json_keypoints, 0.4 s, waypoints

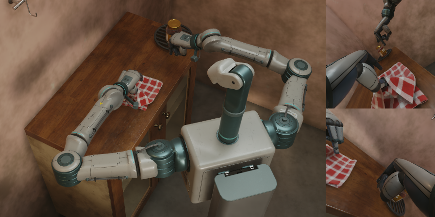R 621 7 1010, 25 23 -94, 70 63 34, 0, tips 22 45 80, 18 50 119, 6 37 88, -8 32 78, -20 32 71. L 524 172 967, 38 -33 -87, -65 57 -50, 12, tips 15 -26 122, 15 -70 123, 6 -36 86, -9 -31 76, -17 -32 66. Camera -656 421 2358, 59 -18 -79, -27 -96 1
{"right": {"points": [590.0, -20.7, 1122.7, 613.6, 0.3, 1006.5, 627.6, 12.9, 1013.4], "thumb": [21.7, 44.9, 80.0], "index": [17.9, 50.0, 119.4], "middle": [5.8, 36.6, 87.5], "ring": [-8.4, 31.6, 78.3], "little": [-19.8, 32.3, 70.9]}, "left": {"points": [478.3, 211.4, 1071.0, 513.3, 181.0, 959.2, 534.0, 162.9, 975.1], "thumb": [15.1, -26.2, 121.8], "index": [15.1, -69.7, 122.9], "middle": [6.1, -36.1, 85.8], "ring": [-8.7, -30.7, 76.4], "little": [-17.4, -31.8, 66.1]}}

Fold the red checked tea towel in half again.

{"right": {"points": [589.9, -20.7, 1122.5, 613.5, 0.5, 1006.4, 627.4, 13.2, 1013.2], "thumb": [21.7, 45.5, 80.4], "index": [17.8, 49.7, 119.6], "middle": [5.9, 36.5, 87.1], "ring": [-8.5, 31.3, 79.1], "little": [-19.7, 32.3, 70.8]}, "left": {"points": [474.8, 213.9, 1077.3, 508.0, 185.1, 964.5, 529.8, 166.0, 980.6], "thumb": [15.1, -24.3, 121.8], "index": [14.9, -71.0, 122.8], "middle": [6.1, -36.1, 86.3], "ring": [-8.8, -30.9, 77.3], "little": [-17.5, -32.8, 70.9]}}
